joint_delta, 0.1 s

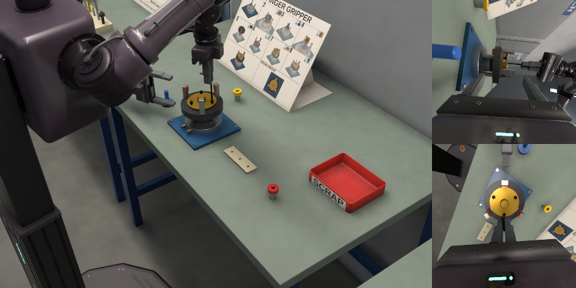R joints 122 15 -125 100 -59 26 56, 476 -57 187, 0 0 -100, 89 45 0, 4. L joints 62 59 -124 102 40 32 -29, 428 78 107, 35 -94 0, 0 0 100, 85. Torso joints 822. Base. Camera -332 -1035 963, 50 60 -63, 74 -67 -4

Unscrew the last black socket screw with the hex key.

R526488463513544513250496 L499498500498501500501500 T501 B500500500
